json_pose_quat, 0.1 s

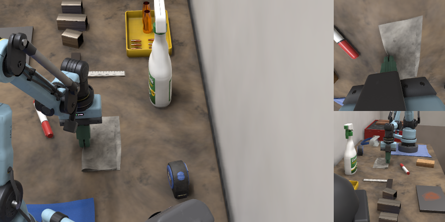R 311 130 17, 0 0 -100, 73 -69 0, 2. Camera -246 -601 971, 55 47 -69, 65 -76 1
{"arm": {"position": [0.311, 0.130, 0.017], "rotation": [0.001, 0.919, 0.395, -0.002], "gripper": 0.002}}

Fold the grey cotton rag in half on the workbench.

{"arm": {"position": [0.309, 0.131, 0.017], "gripper": 0.026}}
